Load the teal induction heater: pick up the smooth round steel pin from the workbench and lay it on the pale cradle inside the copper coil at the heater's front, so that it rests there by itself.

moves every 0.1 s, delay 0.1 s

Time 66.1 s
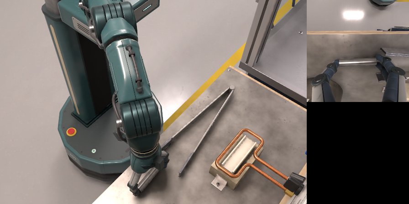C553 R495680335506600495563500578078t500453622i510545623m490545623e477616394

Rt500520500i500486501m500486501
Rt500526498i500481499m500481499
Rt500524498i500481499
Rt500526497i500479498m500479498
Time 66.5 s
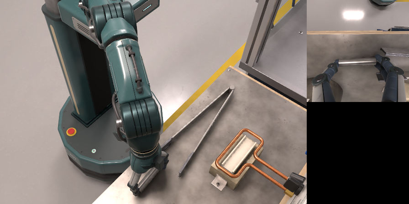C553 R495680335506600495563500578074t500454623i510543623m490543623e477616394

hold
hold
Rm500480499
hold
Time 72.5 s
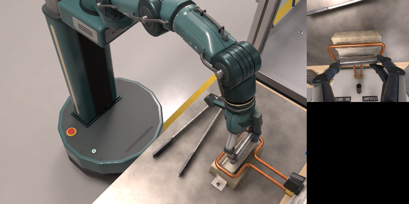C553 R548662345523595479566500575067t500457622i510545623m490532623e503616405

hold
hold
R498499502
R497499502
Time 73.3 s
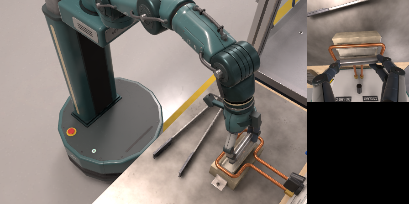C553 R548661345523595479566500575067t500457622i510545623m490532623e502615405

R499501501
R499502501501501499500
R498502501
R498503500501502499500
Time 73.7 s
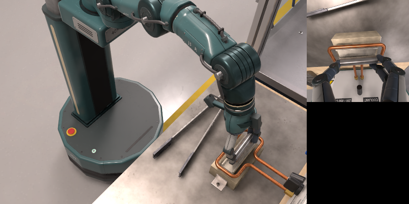C553 R548662345523595480567499574067t500457622i510545623m490532623e503616404

R498504500
R498505501500501499500
R498504501
R498502501
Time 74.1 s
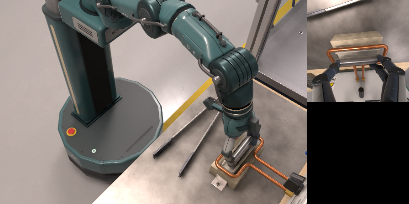C553 R548665345524595481569497573067t500457622i510545623m490532623e502616404

R499502502m500496499
R499502502
R498501501
R498501501
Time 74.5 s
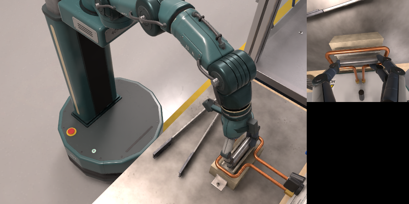C553 R548666345524595481569497573066t500457622i510545623m490532623e502615404

hold
hold
hold
R499500501
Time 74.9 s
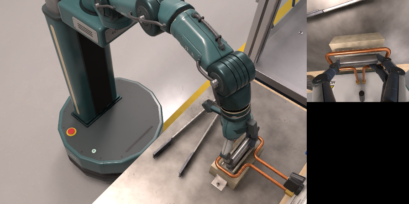C553 R547666345524595481569497573066t500457622i510545623m490532623e502615404

hold
R499500502
R499500502
hold
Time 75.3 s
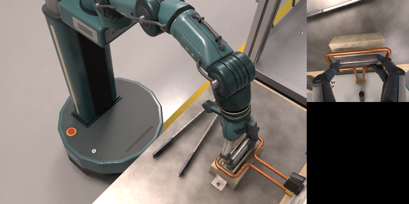C553 R547667345524595481569497573066t500457622i510545623m490532623e502615404

R499500501
hold
R499501501
R499499501
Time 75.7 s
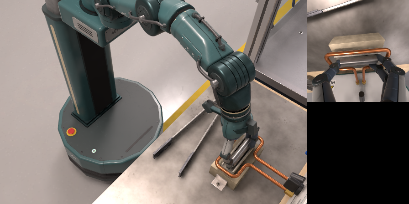C553 R547667345524595480569497573066t500457622i510545623m490532623e502615404

hold
hold
hold
hold
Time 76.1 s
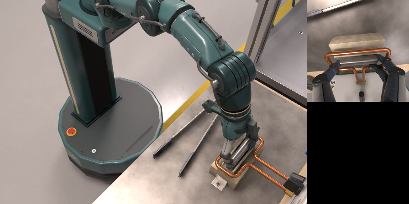C553 R547667345524595481569497573066t500458622i510545623m490532623e502616404

hold
Rt500513500i500484500m500498500
Rt500501500i500498500m500499500
Rt500499500i500501500m500501500
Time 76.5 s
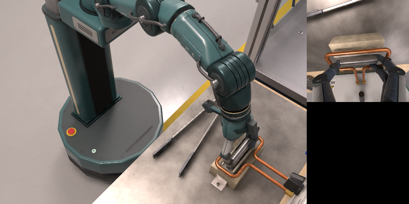C553 R547667345524595481569497573067t500457622i510546623m490532623e502615404

Rt500498500i500502500m500503500
Rt500497500i500503500m500504500
Rt500494500i500507500m500512500
Rt500494500i500507501m500519500
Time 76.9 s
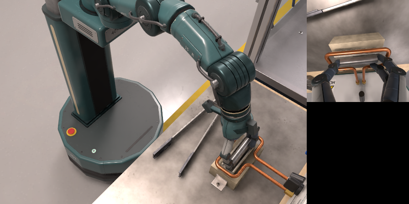C553 R547667345524595481569497573072t500455622i510548623m490534623e502615404

Rt500496500i500503500m500515500
Rt500498500m500507500
Ri500503499m500501500
Rt500498499m500499500
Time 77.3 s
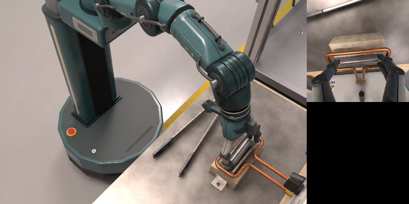C553 R547667345524595481569497573085t500451623i510550624m490550623e502616404

Ri500504499
Rt500497499i500505499
hold
hold
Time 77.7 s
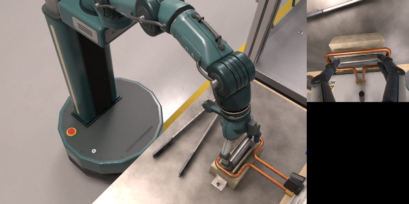C553 R547667345524595481569497573084t500451622i510551624m490550623e502616404

R499498501i500506499
R499496502t500496500
R498493502i500507498
R497490503t500497500i500502499
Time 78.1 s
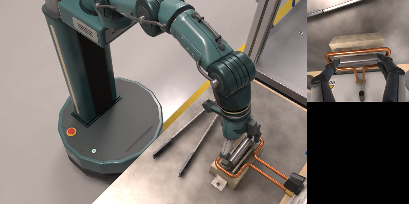C553 R547666345524595481569497573085t500451622i510551624m490550623e502615404

R497488503t500505500i500498500m500497500
R496487503t500512501i500491502m500492501
R495486504t500518501i500487502m500487501
R494484505t500496500i500499500m500502500
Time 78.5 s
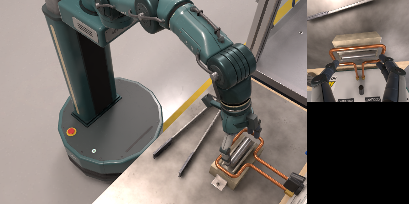C553 R546662345524595481569497573080t500454622i510550624m490547623e501614405

R493484505i500503499
R492484506t500487499i500508499m500511499
R492483506t500493499
R490483507
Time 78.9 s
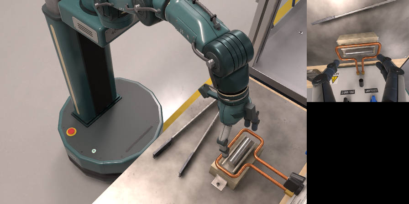C553 R544655347524595480569497573083t500451623i510549624m490548624e499609406

R489484508t500495500i500505500m500505500
R488485509t500498500i500502500m500502500
R488487509t500493500i500507500m500507500
R488488508t500497500i500503500m500503500
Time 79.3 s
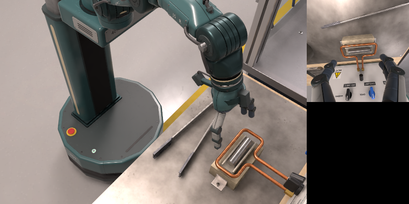C553 R540648350524595480569497573094t500445622i510554624m490554623e495603410

R488488508t500492500i500507500m500507500
R489489508m500505500
R490491508
R490493507i500501500
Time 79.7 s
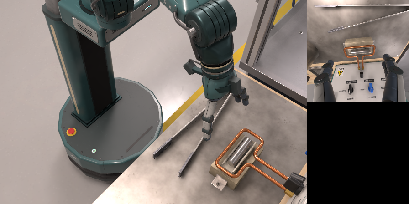C553 R535643353524595480569497573106t500437622i510562624m490562623e491598413

R491494506
R493495505
R495496504
R496497503
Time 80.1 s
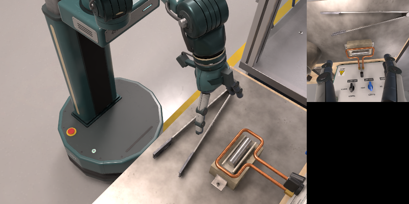C553 R532641356524595480569497573106t500436622i510563623m490563623e488595416

R497498502
hold
hold
hold
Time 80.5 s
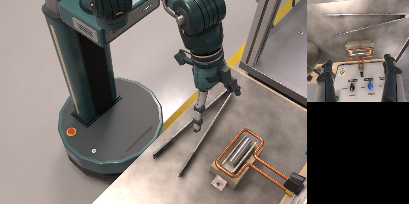C553 R531640356524595481569497573106t500436622i510563623m490563623e487594416

hold
hold
hold
hold
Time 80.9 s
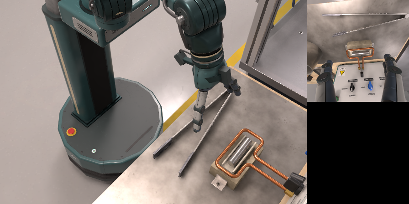C553 R531640356524595481569497573106t500436622i510563623m490563623e487594416

hold
hold
hold
hold
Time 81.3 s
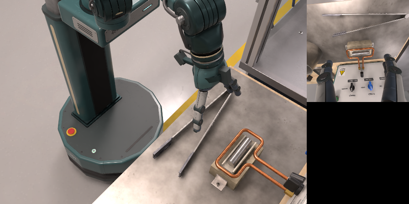C553 R531640356524595481569497573106t500436622i510563623m490563623e487594416

hold
hold
hold
hold
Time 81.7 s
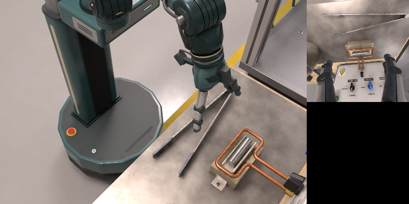C553 R531640356524595481569497573106t500436622i510563623m490563623e487594416

hold
hold
hold
hold
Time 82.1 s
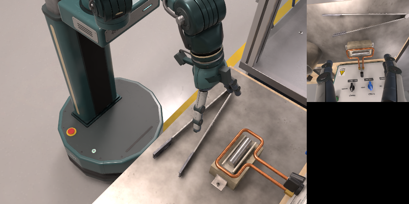C553 R531640356524595481569497573106t500436622i510563623m490563623e487594416

hold
hold
hold
hold
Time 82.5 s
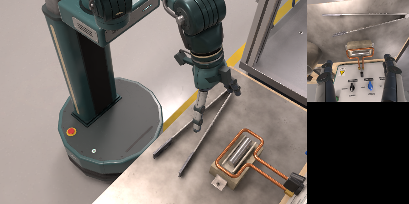C553 R531640356524595481569497573106t500436622i510563623m490563623e487594416

hold
hold
hold
hold
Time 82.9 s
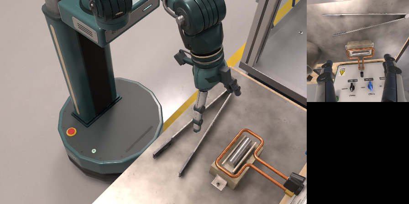C553 R531640356524595481569497573106t500436622i510563623m490563623e487594416

hold
hold
hold
hold
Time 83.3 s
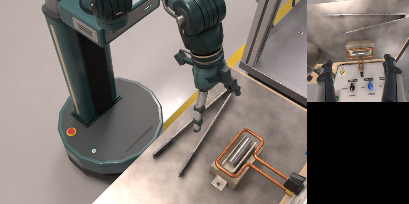C553 R531640356524595481569497573106t500436622i510563623m490563623e487594416

done
